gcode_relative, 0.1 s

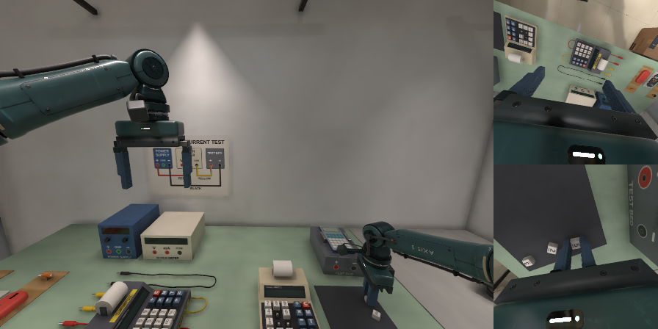R 551 -394 19, 0 0 -100, 96 -27 0, 17. L 485 159 407, 0 0 -100, 0 100 0, 110. Base. Camera 122 -5 513, 98 -5 -20, -5 -100 0

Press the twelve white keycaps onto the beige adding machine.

T1 G91 G1 X0.0 Y0.1 Z0.8 A0.0 B0.0 C0.0 S8.8
